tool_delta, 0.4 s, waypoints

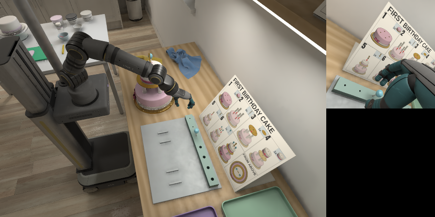R 63 700 592, 0 100 1, 99 0 -16, 38, tips 13 14 104, 20 65 106, 6 65 105. Base. Camera 882, -3 77 63, 100 4 0

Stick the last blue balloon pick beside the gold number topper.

R434574572500499503499t500500500i500500500 B500500500
